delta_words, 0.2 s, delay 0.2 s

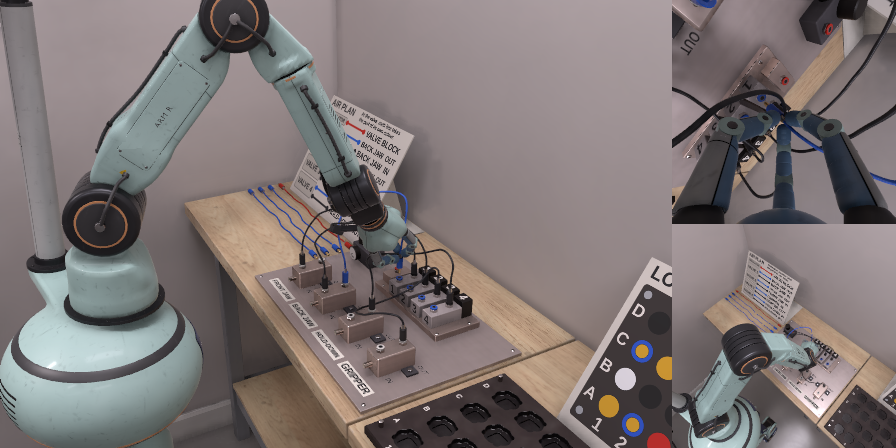R 115 640 1179, 37 77 53, 58 -63 51, 8, tips 0 -14 146, 9 5 147, -10 5 147. Camera 755, -1 44 90, 100 2 0

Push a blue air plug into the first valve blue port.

R down 8 away 1 tipaway 2 close 1t500500500i499500499m501500500
